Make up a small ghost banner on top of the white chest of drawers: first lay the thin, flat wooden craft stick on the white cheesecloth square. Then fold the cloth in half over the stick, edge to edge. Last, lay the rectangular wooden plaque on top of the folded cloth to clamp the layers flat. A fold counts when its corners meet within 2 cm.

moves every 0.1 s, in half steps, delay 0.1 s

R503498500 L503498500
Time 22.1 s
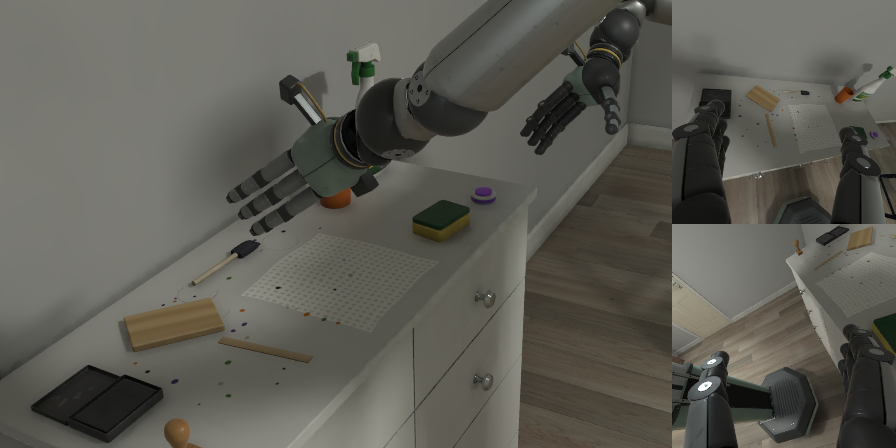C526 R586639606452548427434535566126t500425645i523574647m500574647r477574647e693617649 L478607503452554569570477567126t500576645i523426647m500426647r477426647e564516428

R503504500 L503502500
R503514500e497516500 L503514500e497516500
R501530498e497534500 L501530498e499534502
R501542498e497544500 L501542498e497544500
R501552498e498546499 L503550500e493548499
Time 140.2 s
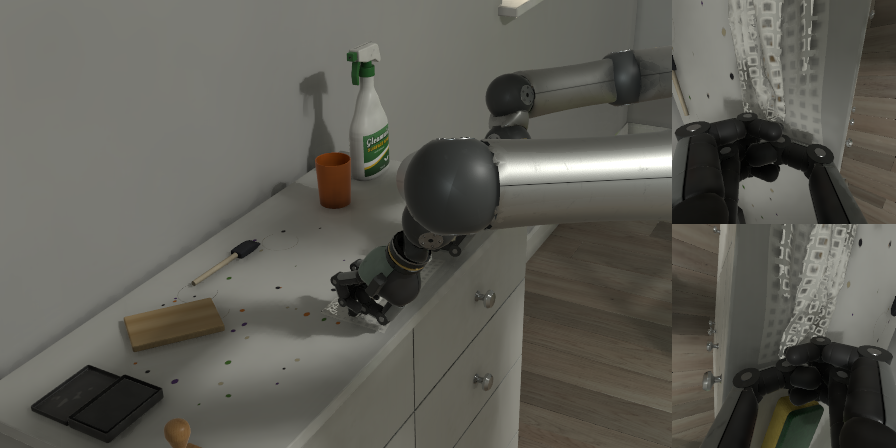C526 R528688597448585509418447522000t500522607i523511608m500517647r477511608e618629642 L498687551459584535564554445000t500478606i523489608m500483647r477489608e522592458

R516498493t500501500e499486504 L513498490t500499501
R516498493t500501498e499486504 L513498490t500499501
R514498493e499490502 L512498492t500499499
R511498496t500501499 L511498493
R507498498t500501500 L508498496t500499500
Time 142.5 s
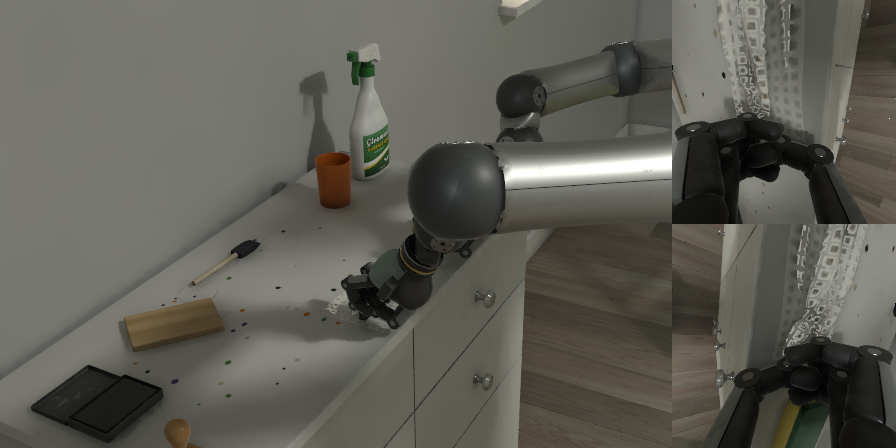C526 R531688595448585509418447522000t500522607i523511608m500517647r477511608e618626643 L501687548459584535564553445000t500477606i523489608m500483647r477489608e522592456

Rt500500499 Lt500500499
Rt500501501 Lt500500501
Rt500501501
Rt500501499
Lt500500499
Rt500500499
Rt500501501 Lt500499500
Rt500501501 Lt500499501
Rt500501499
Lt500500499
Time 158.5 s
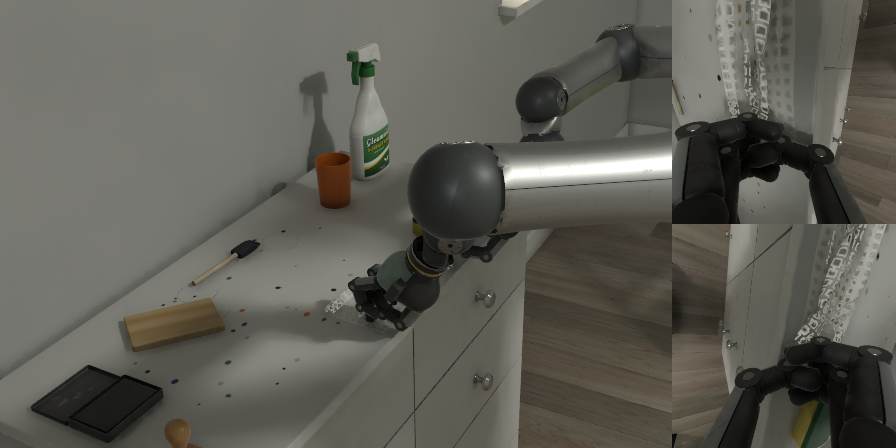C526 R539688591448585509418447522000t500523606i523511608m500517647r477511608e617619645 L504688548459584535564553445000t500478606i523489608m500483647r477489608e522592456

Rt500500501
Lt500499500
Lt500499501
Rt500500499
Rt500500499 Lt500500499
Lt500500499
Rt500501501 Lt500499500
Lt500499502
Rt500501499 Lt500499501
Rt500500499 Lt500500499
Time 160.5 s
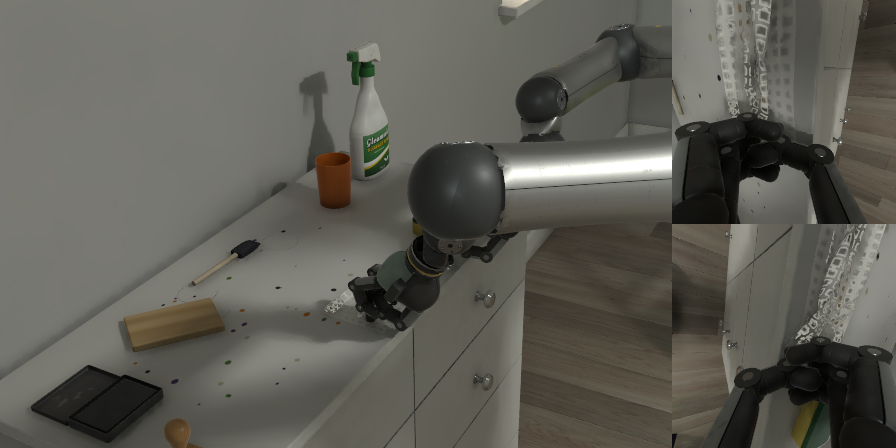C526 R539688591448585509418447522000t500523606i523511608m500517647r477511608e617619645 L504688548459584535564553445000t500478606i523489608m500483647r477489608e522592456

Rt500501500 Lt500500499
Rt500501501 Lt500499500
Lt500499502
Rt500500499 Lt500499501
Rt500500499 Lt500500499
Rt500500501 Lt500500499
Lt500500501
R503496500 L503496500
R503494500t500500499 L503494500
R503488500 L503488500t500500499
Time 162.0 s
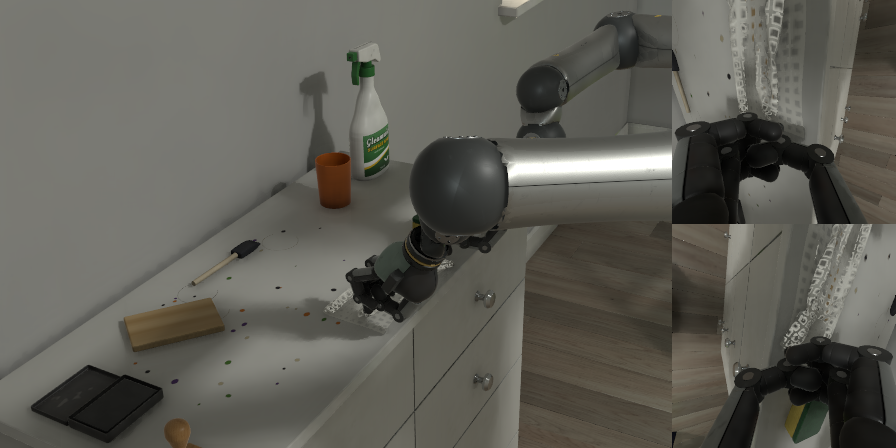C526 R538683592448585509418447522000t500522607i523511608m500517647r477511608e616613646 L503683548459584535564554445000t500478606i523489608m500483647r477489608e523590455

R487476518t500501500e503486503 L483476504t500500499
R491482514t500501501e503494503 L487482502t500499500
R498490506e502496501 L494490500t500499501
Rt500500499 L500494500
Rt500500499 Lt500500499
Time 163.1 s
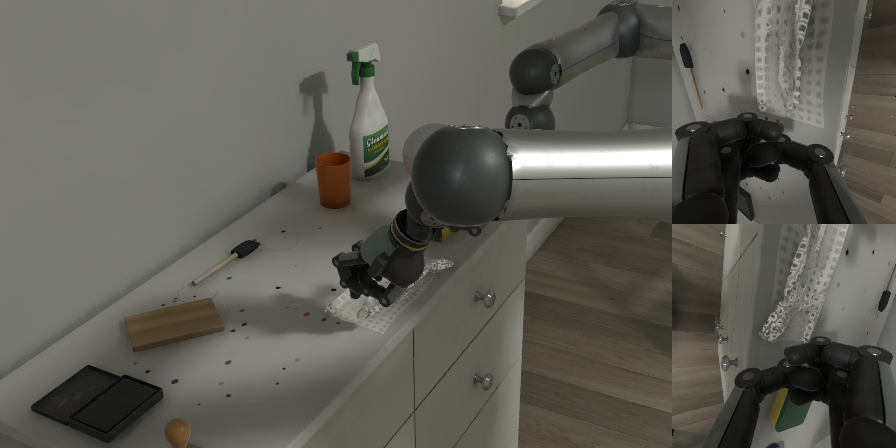C526 R535678596448585509418447522000t500523606i523511608m500517647r477511608e617609647 L498678549459585534564553445000t500478607i523489608m500483647r477489608e523588454

Rt500501502 L479524485t500499500
R502498501t500501501 L477528483t500499501
Rt500500499 L483526486
Rt500500499 L489522491t500500499
L497518495t500500499
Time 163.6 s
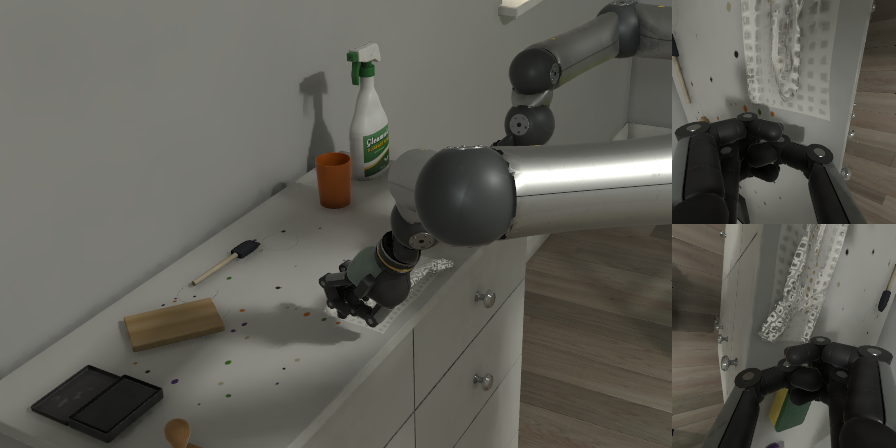C526 R535678596448585509418447522000t500522606i523511608m500517647r477511608e617609647 L493685545459585534564553445000t500477606i523489608m500483647r477489608e524592451

Rt500501501 L500514497t500500501
L501508498
Rt500501500 L500502500
Lt500500499
R503498500 Lt500500499m500505499
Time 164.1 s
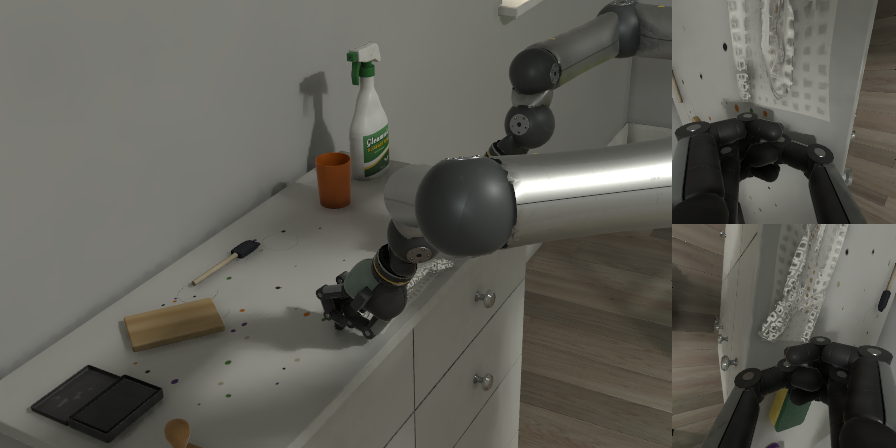C526 R535678596448585509418447522000t500523606i523511608m500517647r477511608e617609647 L492688544459584534564554445000t500478606i523489608m500483647r477489608e524594451

Rt500500501 Lm500507498
Lt500499501m500508498
Rt500500499 Lm500510497
Rt500500499 Lt500499499m500510497
Rt500501500 Lm500511497
Rt500501502 L503502500t500499500m500511496
Rt500501501 L503504500t500499501m500511496
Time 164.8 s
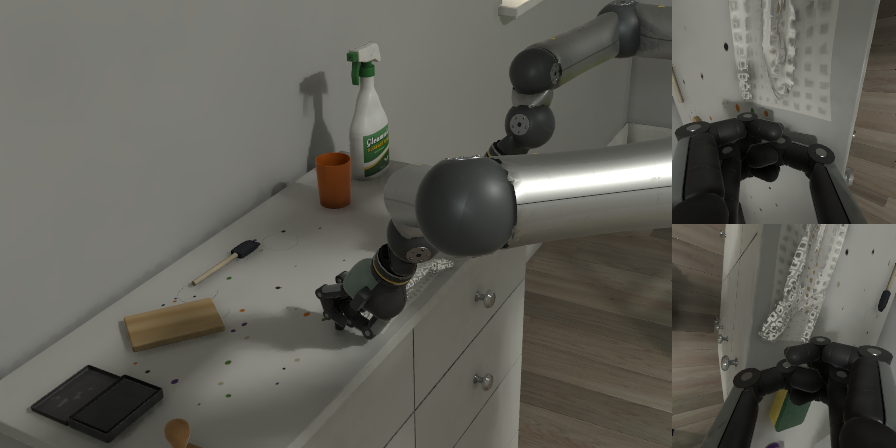C526 R535678596448585509418447522000t500522606i523511608m500517647r477511608e617609647 L492688544459584535564554445000t500478606i523489608m500485647r477489608e523594451

Rt500500499 L504504498m500511496
Rt500500499 Lt500499499
Rt500501500 Lm500510497
Rt500501502 Lt500499500
Rt500501501 L506500500t500499501m500510498
Rt500500499 L507496498
Rt500500499 L512490502t500499499m500509498
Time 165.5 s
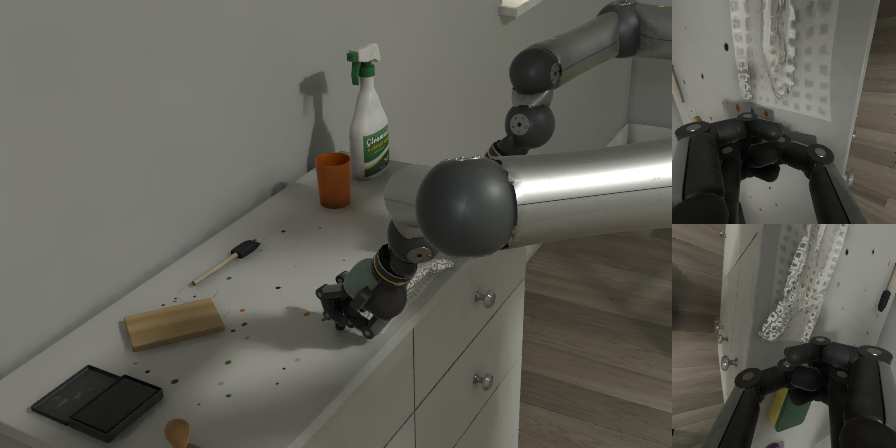C526 R535678596448585509418447522000t500523606i523511608m500517647r477511608e617609647 L492688544459584535564554445000t500478606i523489608m500486647r477489608e524594451

Rt500500501 L517484511e496486517
L523482519t500499500m500503499
L528488526t500499501m500501500
Rt500501499 L525498526m500499500
L520506522t500499499
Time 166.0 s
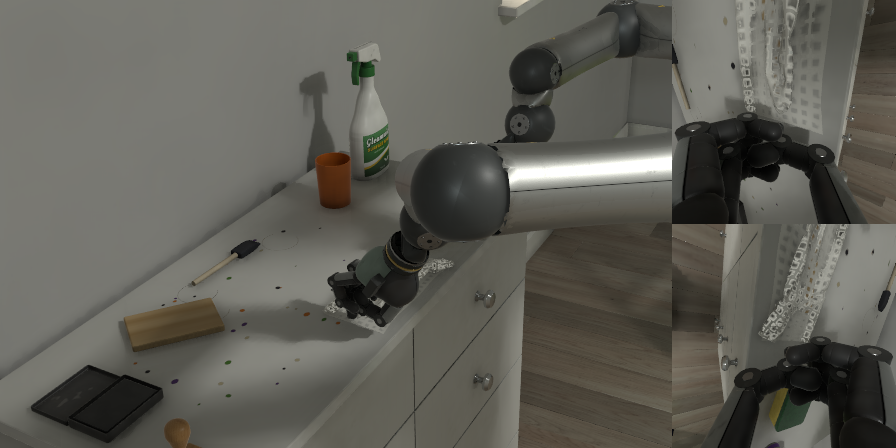C526 R535678596448585509418447522000t500522606i523511608m500517647r477511608e617609647 L498686549459584535564554445000t500479606i523489608m500485647r477489608e522591456

Rt500501500 L514508514t500499499
Rt500501501 L508508506t500499500
L503508503t500499501
Rt500500499 L504506501
Rt500500499 L506502500t500500499
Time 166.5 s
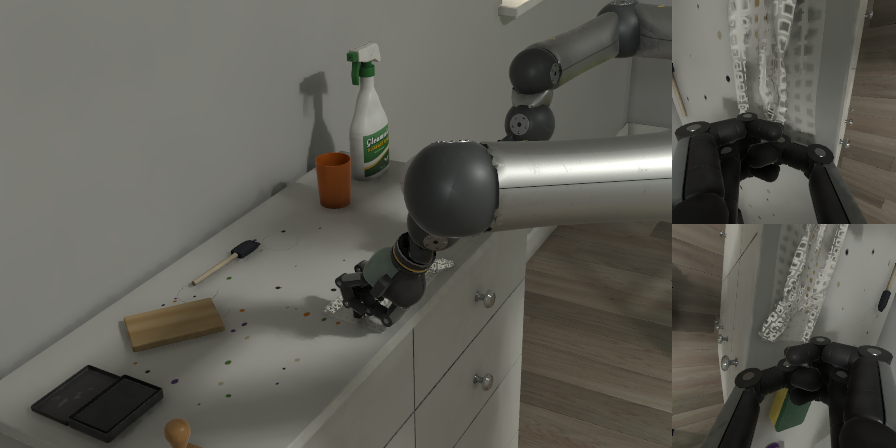C526 R535678596448585509418447522000t500523606i523511608m500517647r477511608e617609647 L499688551459584535564554445000t500478606i523489608m500483647r477489608e521593459

Rt500500501 L507500495t500500499
L509500492t500500501
L511500491t500499502
Rt500500499 L512500489
L512500489t500500499
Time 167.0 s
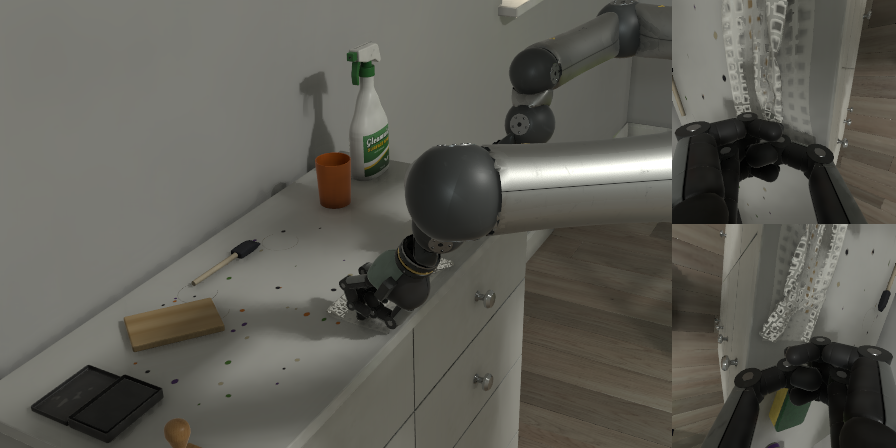C526 R535678596448585509418447522000t500522606i523511608m500517647r477511608e617609647 L501688549459584535564554445000t500477607i523489608m500482647r477489608e522593457

Rt500501500 L511500491t500500499
Rt500501501 L506500492t500500501
hold
Rt500500499 L504500498
Rt500500499 Lt500500499
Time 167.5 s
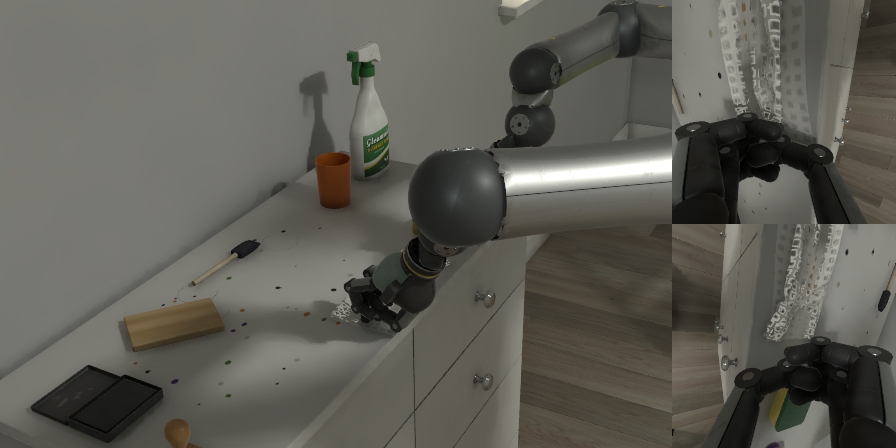C526 R535678596448585509418447522000t500522606i523511608m500517647r477511608e617609647 L502688548459584535564554445000t500477607i523489608m500482647r477489608e522593455

Rt500501500 Lt500500499
Rt500501501
Lt500500501
Rt500500499
Rt500500499 Lt500500499
Rt500500501 Lt500500499
Lt500499500
Lt500499501
Rt500501499
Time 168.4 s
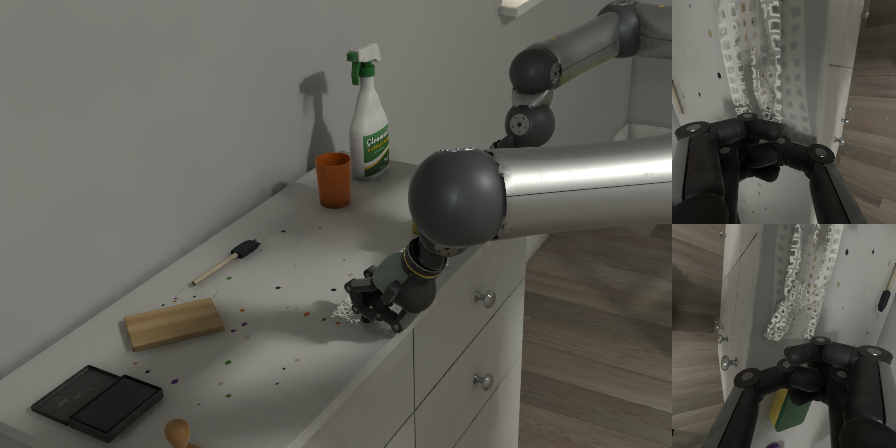C526 R535678596448585509418447522000t500522606i523511608m500517647r477511608e617609647 L502688548459584535564554445000t500477607i523489608m500482647r477489608e522593455

Lt500500499
Rt500501500 Lt500500499
Rt500501501 Lt500500501
hold
Rt500500499
Rt500500499 Lt500500499
Rt500500501 Lt500500499
hold
Lt500500501
Rt500500499
Lt500500499
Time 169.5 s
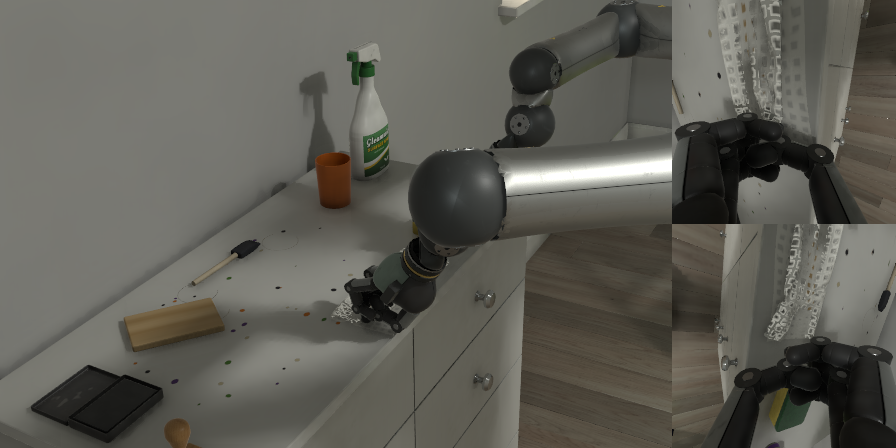C526 R535678596448585509418447522000t500522606i523511608m500517647r477511608e617609647 L502688548459584535564554445000t500477606i523489608m500482647r477489608e522593455

Rt500501500 Lt500500499
Rt500501501 Lt500499500
Lt500499501
Rt500500499
Rt500500499 Lt500500499
Rt500501500 Lt500500499
Rt500501501 Lt500501500
Lt500500502
Rt500500499 Lt500500501
Rt500500499 Lt500500499
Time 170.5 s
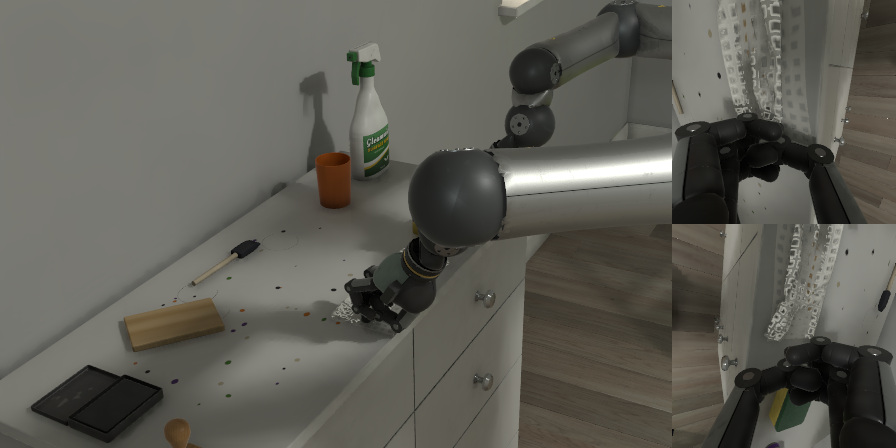C526 R535678596448585509418447522000t500522606i523511608m500517647r477511608e617609647 L502688548459584535564554445000t500478607i523489608m500482647r477489608e522593455

Rt500501500 Lt500500499
Rt500501502
Rt500501501 Lt500499501
Rt500500499 Lt500499501
Rt500500499 Lt500500499
Lt500500499
Rt500501502 Lt500499500
Rt500501501 Lt500500501
Rt500500499
Rt500500499 Lt500500499
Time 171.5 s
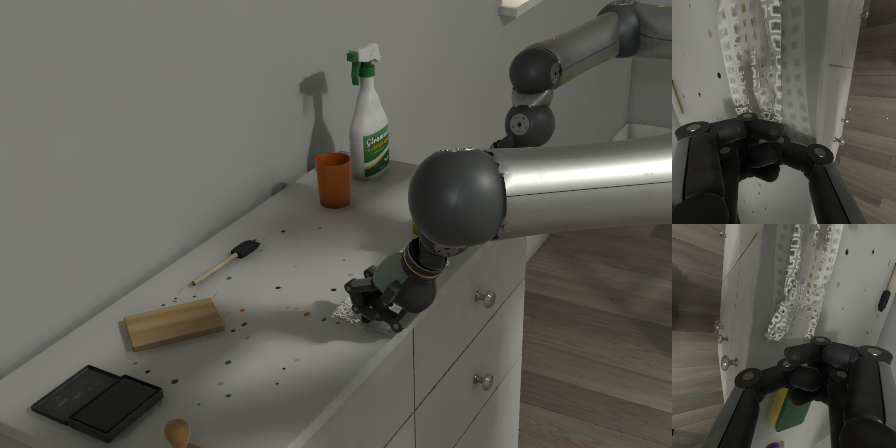C526 R535678596448585509418447522000t500522606i523511608m500517647r477511608e617609647 L502688548459584535564554445000t500477606i523489608m500482647r477489608e522593455

Lt500500499
Rt500501501 Lt500499500
Lt500500501
Rt500501500
Lt500500499
Lt500500499
Rt500500501 Lt500499500
Lt500500501
Rt500500499
Rt500500499 Lt500500499
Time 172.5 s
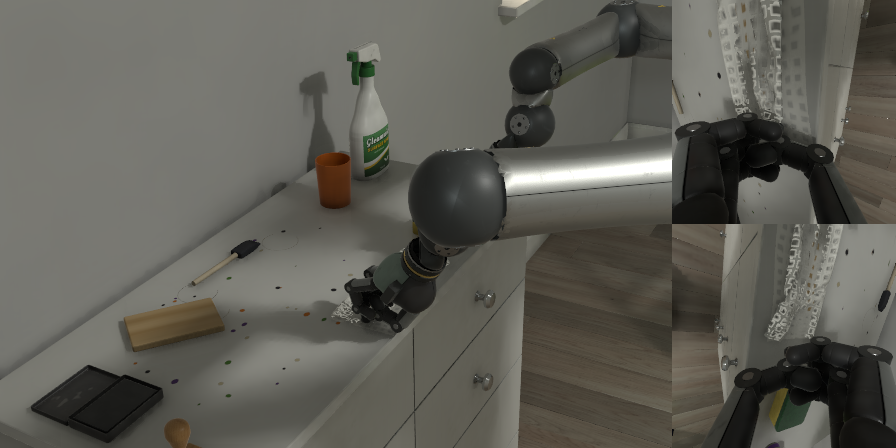C526 R535678596448585509418447522000t500522605i523511608m500517647r477511608e617609647 L502688548459584535564554445000t500477606i523489608m500482647r477489608e522593455

Rt500501500 Lt500500499
Rt500501502 Lt500499500
Rt500501501 L502500501t500500501
Rt500500499 L499500504e499496507
Rt500500499 L496500507t500500499e498494512
Rt500501500 L494500510t500500499
Rt500501502 L490500512t500499500
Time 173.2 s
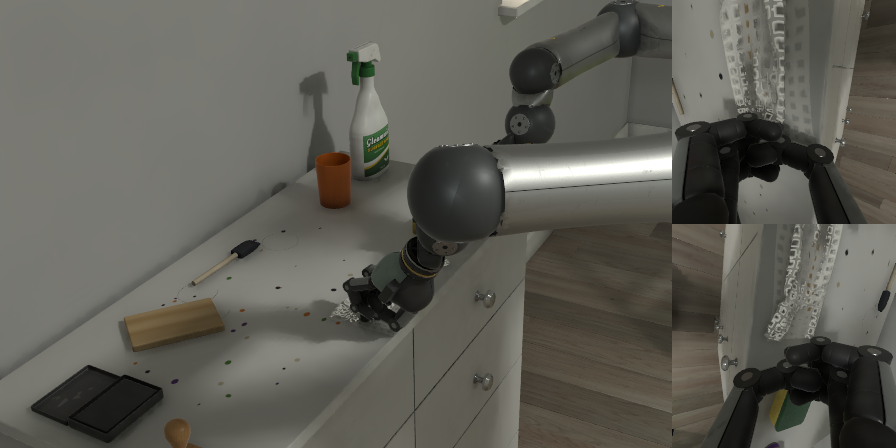C526 R535678596448585509418447522000t500522605i523511608m500517647r477511608e617609647 L501688549459584535564554445000t500477606i523489608m500483647r477489608e522593457

Rt500501501 L487500515t500499501
Rt500500499 L488500514
Rt500500499 L492498509t500500499
Rt500500501 L498498506t500500499
Lt500500501
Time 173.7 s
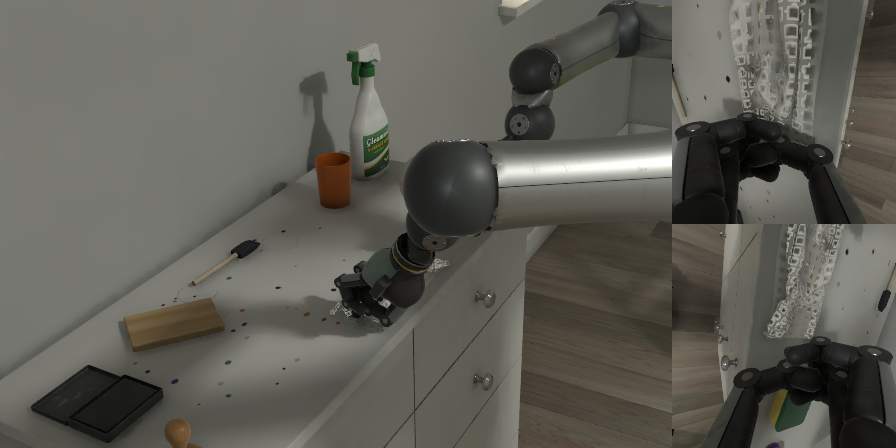C526 R535678596448585509418447522000t500522606i523511608m500517647r477511608e617609647 L499688552459584535564554445000t500477606i523489608m500483647r477489608e521593459

L502496501
Rt500501499 L503496500
L505498497t500500499
Rt500501500 L508498494
Rt500501501 L511498491t500499500
